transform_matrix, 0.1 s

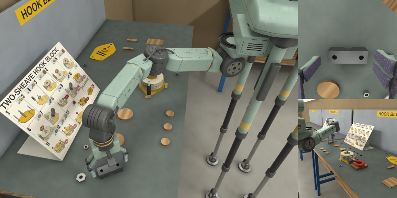R 636 513 891, 0 0 -100, 83 56 0, 104. Base. Camera 421 901 1603, 13 -72 -68, -98 -18 0
matrix: -0.562 0.827 0.001 0.636 0.827 0.562 -0.001 0.513 -0.001 0.000 -1.000 0.891; gripper: 0.104
base: 0.000 0.000 0.000

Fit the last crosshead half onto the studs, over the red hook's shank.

matrix: -0.562 0.827 0.004 0.637 0.827 0.562 0.003 0.513 0.000 0.005 -1.000 0.892
